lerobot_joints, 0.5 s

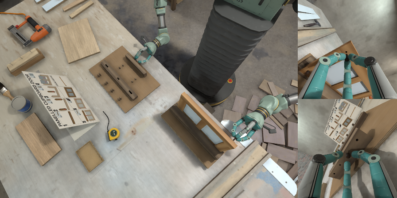R joints 17 53 -75 85 -44 -77 -20, 491 -434 51, 97 -24 -9, -8 2 -100, 26, tips 0 -21 146, 18 11 146, -18 10 146. L joints 60 57 -93 96 -46 -44 -35, 661 293 268, 97 -26 -1, 1 0 100, 8, tips 0 12 147, 11 -7 146, -10 -5 146. Torso joints 488. Base. Camera 983 67 1157, -25 -23 -94, -58 81 -4
{"right_j1.pos": 17.1, "right_j2.pos": 53.4, "right_j3.pos": -74.6, "right_j4.pos": 85.0, "right_j5.pos": -44.0, "right_j6.pos": -77.0, "right_j7.pos": -20.1, "right_grip.pos": 18, "right_thumb_x.pos": 0.0, "right_thumb_y.pos": -21.3, "right_thumb_z.pos": 146.1, "right_index_x.pos": 18.3, "right_index_y.pos": 10.7, "right_index_z.pos": 146.2, "right_middle_x.pos": -18.0, "right_middle_y.pos": 10.1, "right_middle_z.pos": 146.3, "left_j1.pos": 60.0, "left_j2.pos": 57.0, "left_j3.pos": -92.6, "left_j4.pos": 96.2, "left_j5.pos": -46.1, "left_j6.pos": -43.9, "left_j7.pos": -35.2, "left_grip.pos": 6, "left_thumb_x.pos": 0.0, "left_thumb_y.pos": 11.5, "left_thumb_z.pos": 146.6, "left_index_x.pos": 11.4, "left_index_y.pos": -6.6, "left_index_z.pos": 146.2, "left_middle_x.pos": -9.8, "left_middle_y.pos": -5.3, "left_middle_z.pos": 146.1, "t1.pos": 488.3, "forward.pos": 0.0, "left.pos": 0.0, "turn_left.pos": 0.0}

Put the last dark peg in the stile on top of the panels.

{"right_j1.pos": 18.3, "right_j2.pos": 52.5, "right_j3.pos": -74.8, "right_j4.pos": 82.5, "right_j5.pos": -44.7, "right_j6.pos": -75.3, "right_j7.pos": -19.7, "right_grip.pos": 18, "right_thumb_x.pos": 0.0, "right_thumb_y.pos": -20.9, "right_thumb_z.pos": 146.1, "right_index_x.pos": 17.9, "right_index_y.pos": 10.3, "right_index_z.pos": 146.2, "right_middle_x.pos": -18.1, "right_middle_y.pos": 10.1, "right_middle_z.pos": 146.3, "left_j1.pos": 60.0, "left_j2.pos": 57.0, "left_j3.pos": -92.6, "left_j4.pos": 96.3, "left_j5.pos": -46.1, "left_j6.pos": -43.9, "left_j7.pos": -35.2, "left_grip.pos": 0, "left_thumb_x.pos": 0.0, "left_thumb_y.pos": 0.8, "left_thumb_z.pos": 140.9, "left_index_x.pos": -0.8, "left_index_y.pos": 1.9, "left_index_z.pos": 138.3, "left_middle_x.pos": 1.4, "left_middle_y.pos": 1.7, "left_middle_z.pos": 139.8, "t1.pos": 488.3, "forward.pos": 0.1, "left.pos": 0.0, "turn_left.pos": 0.0}
